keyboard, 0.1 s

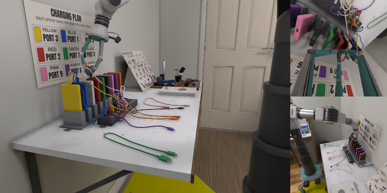R -234 99 800, -25 94 -22, -21 -28 -94, 0, tips 0 -8 194, 3 4 199, -3 4 200. Base. Camera 286, 0 25 97, 100 2 0

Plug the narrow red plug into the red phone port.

> a1 r2 s1 z68
